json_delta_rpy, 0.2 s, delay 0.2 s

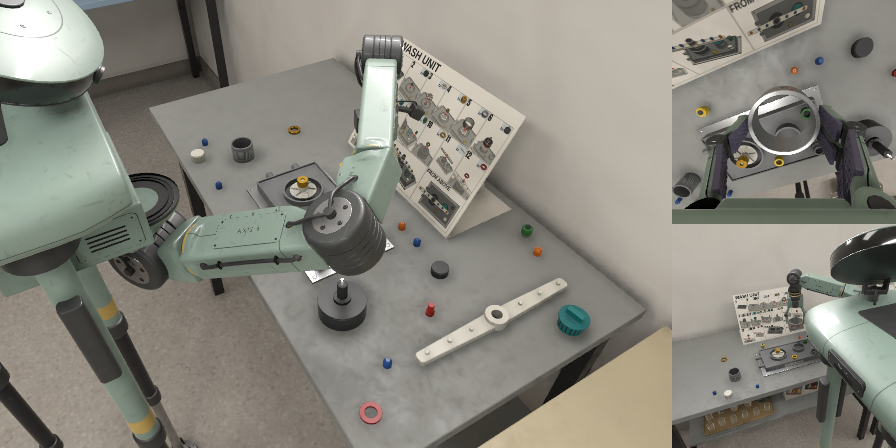R 689 13 159, 1 -1 -100, -36 -93 1, 83. Base. Camera 189 -690 824, 36 63 -69, 87 -50 0

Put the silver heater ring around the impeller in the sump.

{"arm": {"position": {"x": -26.8, "y": 37.8, "z": -0.2}, "rotation": {"roll": 0.3, "pitch": -0.1, "yaw": 1.3}, "grip": 0.62}}
